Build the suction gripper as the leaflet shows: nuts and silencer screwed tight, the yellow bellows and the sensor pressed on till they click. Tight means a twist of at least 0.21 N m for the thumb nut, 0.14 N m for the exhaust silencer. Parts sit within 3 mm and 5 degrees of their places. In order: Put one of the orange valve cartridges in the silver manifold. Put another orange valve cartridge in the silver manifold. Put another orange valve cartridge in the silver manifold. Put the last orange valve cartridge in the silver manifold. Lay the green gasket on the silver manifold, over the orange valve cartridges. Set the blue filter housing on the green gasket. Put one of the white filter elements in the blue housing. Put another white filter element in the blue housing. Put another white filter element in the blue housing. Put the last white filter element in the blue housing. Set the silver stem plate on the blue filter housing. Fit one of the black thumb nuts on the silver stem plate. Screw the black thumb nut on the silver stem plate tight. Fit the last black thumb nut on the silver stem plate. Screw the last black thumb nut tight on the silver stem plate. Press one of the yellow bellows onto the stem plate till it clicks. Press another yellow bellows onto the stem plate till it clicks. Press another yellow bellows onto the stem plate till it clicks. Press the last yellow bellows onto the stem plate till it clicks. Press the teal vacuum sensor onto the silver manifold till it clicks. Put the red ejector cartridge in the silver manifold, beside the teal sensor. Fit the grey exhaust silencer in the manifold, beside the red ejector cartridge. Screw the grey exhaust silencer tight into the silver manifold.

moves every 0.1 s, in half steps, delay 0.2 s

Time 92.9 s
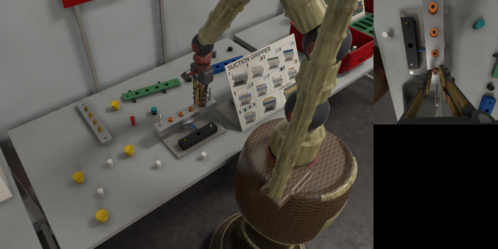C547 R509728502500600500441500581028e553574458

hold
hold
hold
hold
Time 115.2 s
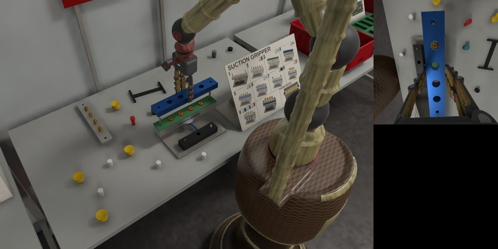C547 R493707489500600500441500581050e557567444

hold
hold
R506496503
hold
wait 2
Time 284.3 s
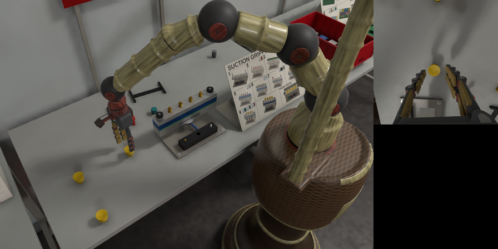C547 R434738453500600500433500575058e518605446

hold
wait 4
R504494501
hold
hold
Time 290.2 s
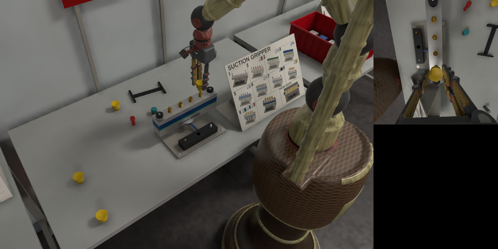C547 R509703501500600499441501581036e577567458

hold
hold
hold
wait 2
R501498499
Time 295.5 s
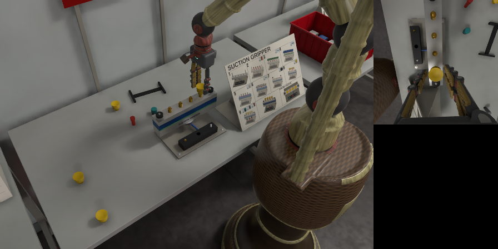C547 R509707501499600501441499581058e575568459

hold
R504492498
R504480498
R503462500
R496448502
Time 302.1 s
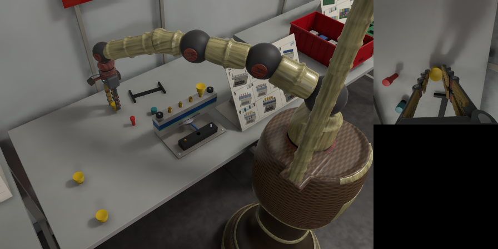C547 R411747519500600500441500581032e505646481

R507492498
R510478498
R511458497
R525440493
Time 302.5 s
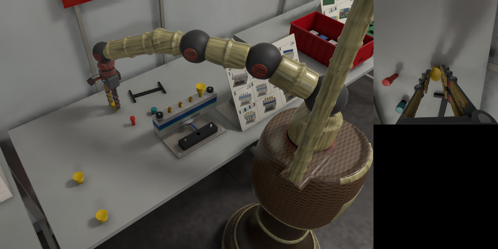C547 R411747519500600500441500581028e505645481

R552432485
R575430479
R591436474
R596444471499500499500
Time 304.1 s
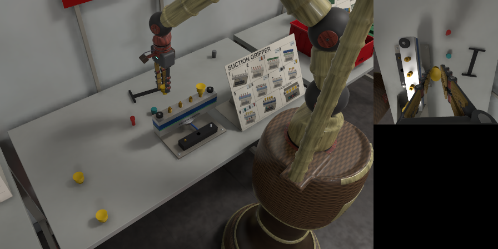C547 R476705500499600500441499581028e558574462

R584484476497500497500
R564502483
R542510489
R522510493
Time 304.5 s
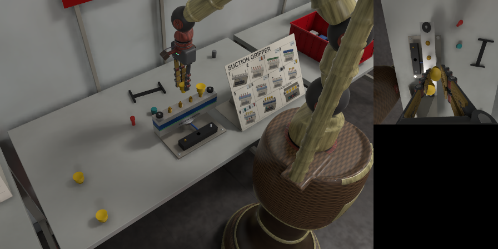C547 R495700495499600500441500581028e572568456

R511506497
hold
hold
hold
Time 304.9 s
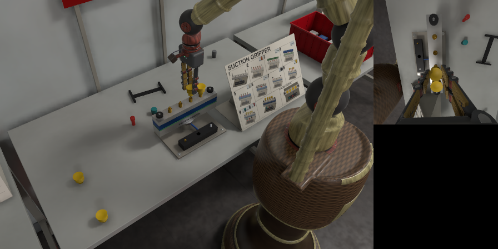C547 R499702493500600499441500581033e572568456

hold
hold
hold
hold
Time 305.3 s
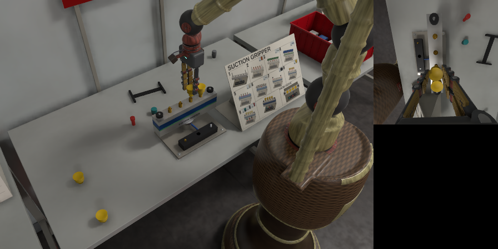C547 R499702493500600499441501581036e572568456

R501498501
hold
hold
hold
hold
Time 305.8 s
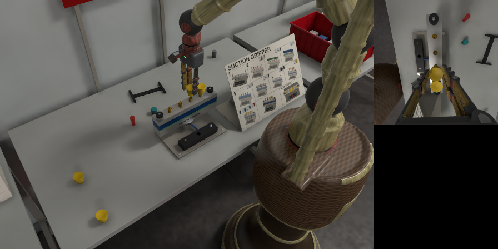C547 R498702494500600499441501581037e572568456

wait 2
R503498500
R501502499503500500500
R501506499
R503508500
R503508503
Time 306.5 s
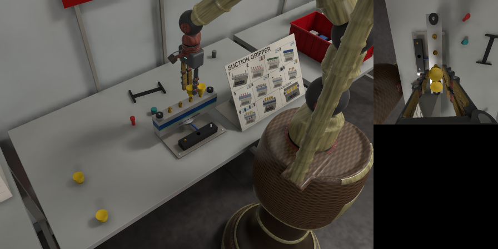C547 R498703493500600500441500581037e572568456

R504506501
R503506500
R503506500
R503508500
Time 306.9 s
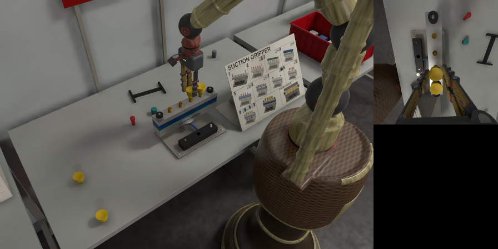C547 R498705494500600500441500581037e571569457

R503508500
R503508500
R503512500
R503516500
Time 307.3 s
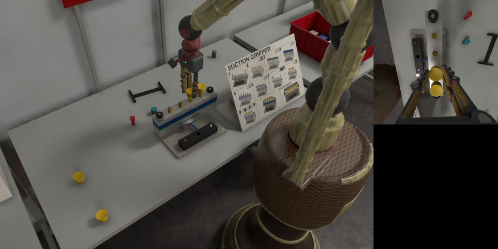C547 R498707494500600501441500581037e570570457

R503520500
R503524500
R501498501
R503498500
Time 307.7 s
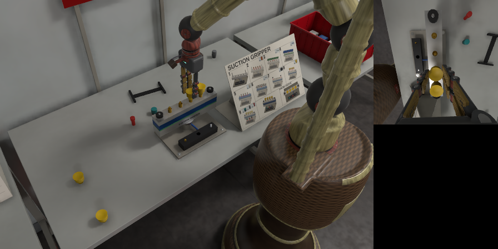C547 R498707494500600501441499581037e569570458

hold
hold
hold
hold
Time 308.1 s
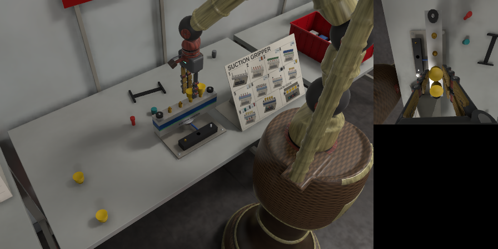C547 R498707494500600501441499581037e570570457

R503494500
R503492500
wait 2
R504496498
hold
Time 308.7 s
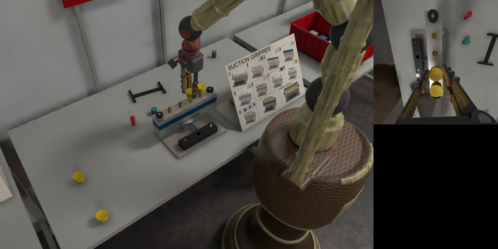C547 R498707494500600501441499581037e570570457

hold
hold
R503496500
hold
hold
hold
R503496500500500500521
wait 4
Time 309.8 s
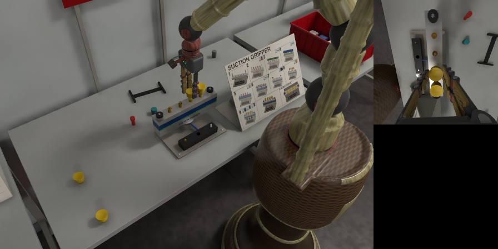C547 R498707494500600501441499581037e570570457

hold
hold
hold
hold
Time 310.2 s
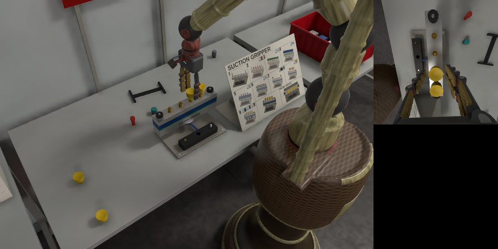C547 R498707494500600501441499581058e570570457

R503490500
R503480500
R501460499
R497446494
R481446485500498500500
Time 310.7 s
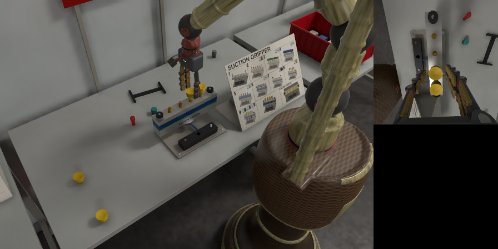C547 R498703493500600501441499581058e572568456

R462462471500496500500
R434490454500494500500
R416512443499494501500
R410526438497492500500
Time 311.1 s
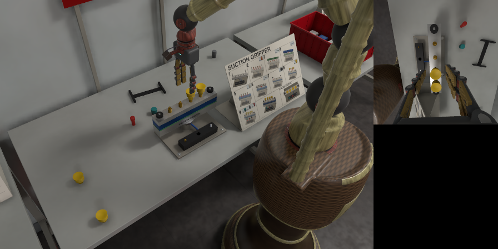C547 R490696488500600501439499579058e570568454

R410528438497492503500
R412528436497492503500
R412526436499492504500
R412528436499492504500
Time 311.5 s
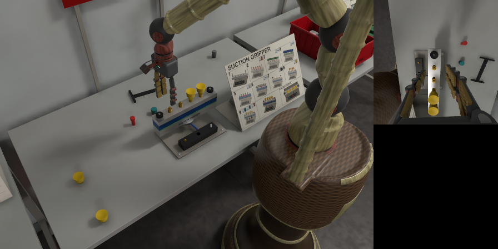C547 R471702475500600500435500576058e555574453

R410530438497492503500
R410534438497492503500
R412534439497494503500
R413534438499494504500
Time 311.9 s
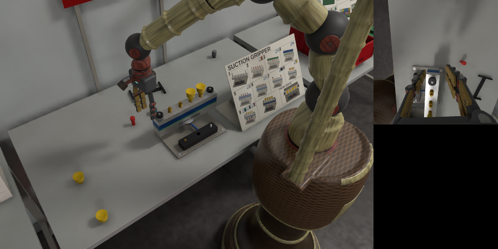C547 R452709462500600500431500572058e540583449

R412532439499492504500
R413534438497492503500
R412534439497492503500
R412536439497492503500
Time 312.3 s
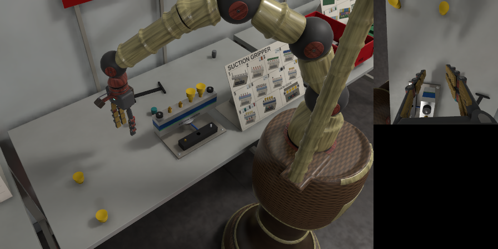C547 R433716449499600499427500568058e526594445

R412534439499492504500
R412534439499494504500
R412532439499494504500
R415534442496492504500
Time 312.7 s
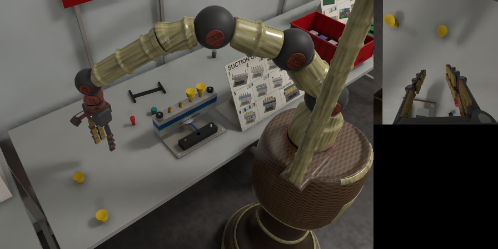C547 R415724437499600498423501564058e512611439

R419534443496492504500
R428534451499494504500
R440534456499496504500
R460530469
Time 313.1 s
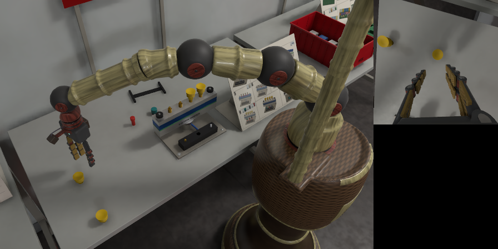C547 R397731425498600497420501560058e500632434

R479524484499498501500
R494512495
R501506499
hold
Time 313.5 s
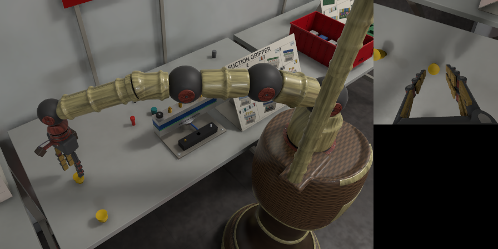C547 R390737420499600496419501559058e496647431

R506496500500500503500
hold
R508496500
hold
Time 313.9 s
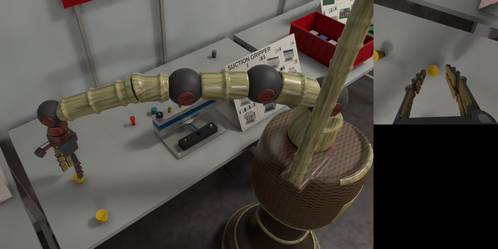C547 R390737420497600496419500559058e496647431

hold
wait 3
R510494501
hold
R510492501
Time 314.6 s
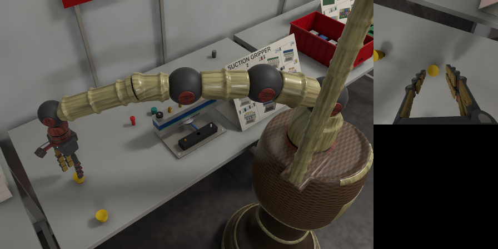C547 R390738420497600496419500559058e496647431

hold
hold
R508500500500500500492
R513504498
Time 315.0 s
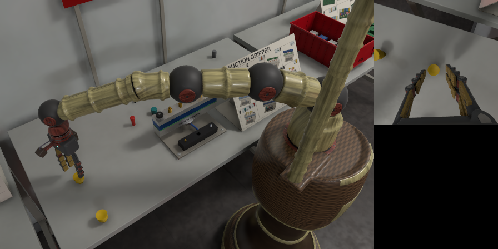C547 R391737420497600496419500559058e496645431

R517520496
R517530493
R514538496
R508532497
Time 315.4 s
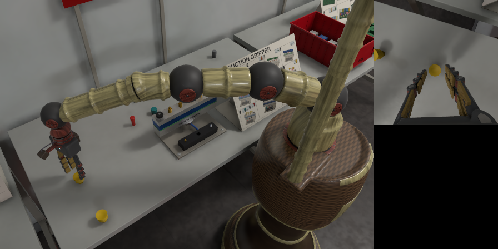C547 R392742420497600496419500559050e497645431

R506520500
R506506500
hold
hold
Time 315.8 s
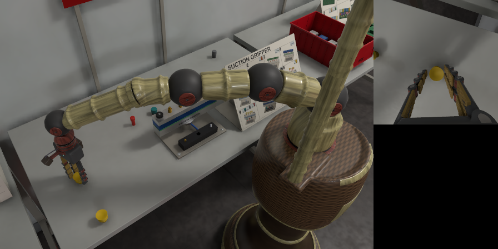C547 R393747419497600496419500559050e496648431

hold
hold
R504496501500500500474
hold
hold
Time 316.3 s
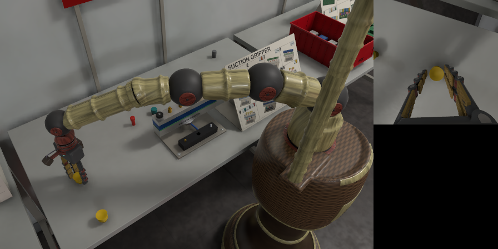C547 R393747419497600496419500559050e496648431

hold
hold
hold
hold
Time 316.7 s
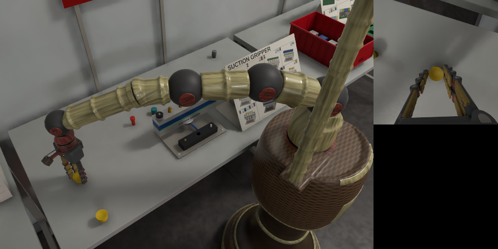C547 R393747420497600496419500559038e496648431

hold
R506494500
R506490500
R510478501
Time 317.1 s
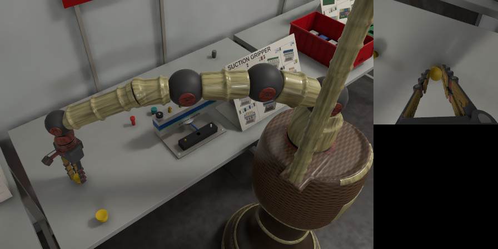C547 R393747420497600496419500559030e496648431

R513458504
R525438514499502501500
R548430530500504500500
R567430545500506500500
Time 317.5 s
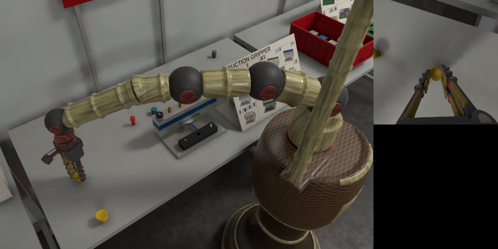C547 R394742420497600496419500559028e498640431

R581438554500506500500
R585446558500508497500
R586450557500508497500
R584450557500508497500
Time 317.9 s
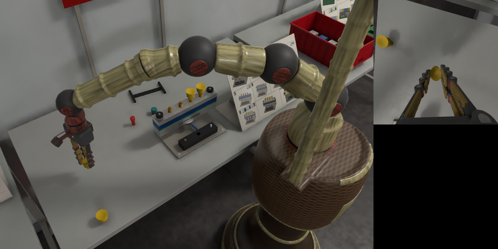C547 R407730429496600496422499562028e509616437

R585448558500508497500
R587448559500508497500
R586448557501508499500
R585448558501508499500
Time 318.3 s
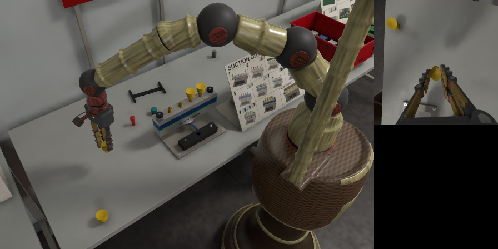C547 R424720441496600496426500567028e522598443

R585448558500506497500
R585448558500506497500
R587450559501508496500
R587452559501508499500
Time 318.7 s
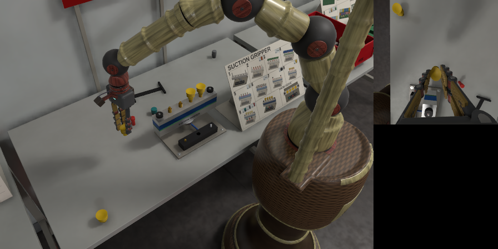C547 R441710453495600496429500571028e537585447

R588456561501508499500
R591464561500508497500
R592474562500508497500
R592484565500508497500
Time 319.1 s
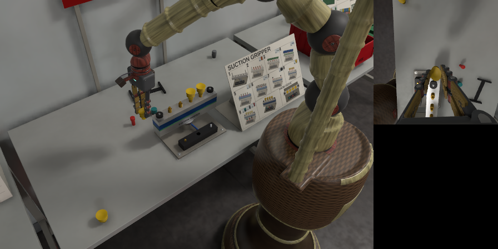C547 R459702465495600496434500575028e552575451

R592488565501510499500
R588494561501508499500
R578502551501506499500
R559508540501506499500
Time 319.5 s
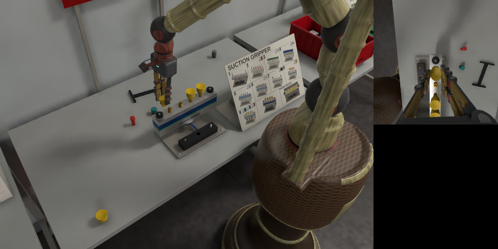C547 R478699478495600496439500579028e565570453

R537514525
R519512515
R510508507
Re485496508
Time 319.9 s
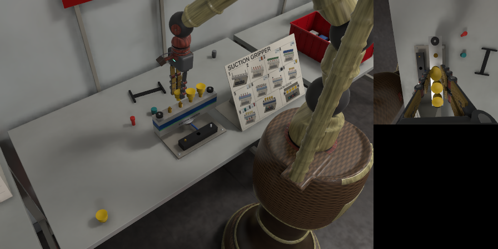C547 R488701485495600496441500581030e568569455

hold
hold
hold
hold
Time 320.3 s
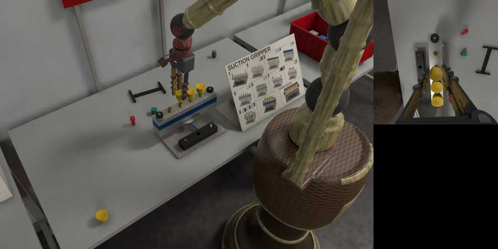C547 R488702486496600497441500581034e568569455

hold
hold
R500498500
hold
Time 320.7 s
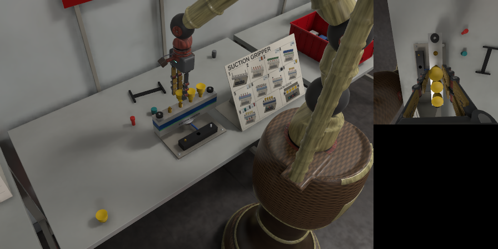C547 R488702486496600497441500581036e568569455

R500498500
hold
hold
hold
hold
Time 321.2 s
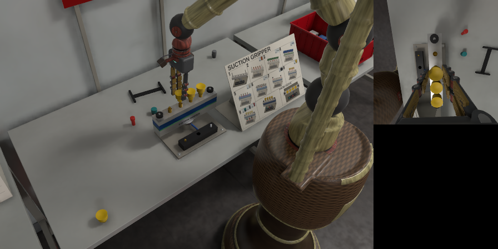C547 R488702486496600497441500581037e568569455

hold
R503498500
R504502501500500497500
R504506501
R504510501
R503510500
R504508498
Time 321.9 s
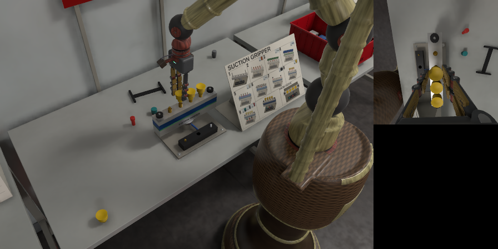C547 R488704486497600497441501581037e566570456

R504508498
R504508498
R503510500
R503510500
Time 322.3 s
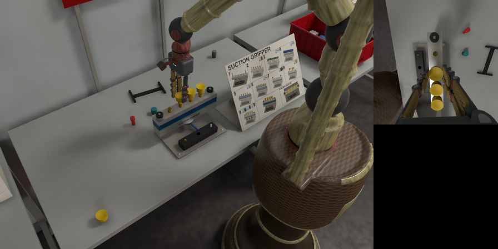C547 R488706486497600497441501581037e565571456

R503512500
R503518500
R503522500
R501498501
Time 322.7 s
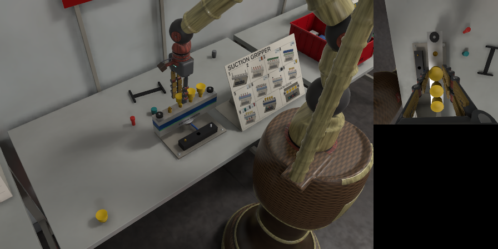C547 R488707486497600497441501581037e564571457

hold
hold
hold
hold
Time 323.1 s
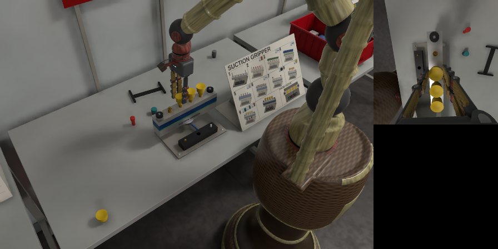C547 R488707486497600497441501581037e565571457

hold
R503496500
R503494500
R503492500
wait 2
R504496498
